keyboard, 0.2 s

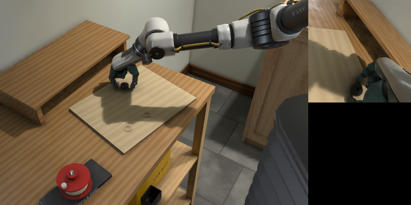R -97 705 848, -1 100 0, -100 -1 9, 25, tips 15 19 124, 15 74 125, 6 43 75, -10 41 66, -21 39 59. Camera 1548, 0 68 73, 100 -1 0

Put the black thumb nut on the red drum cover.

> index -1 1 0
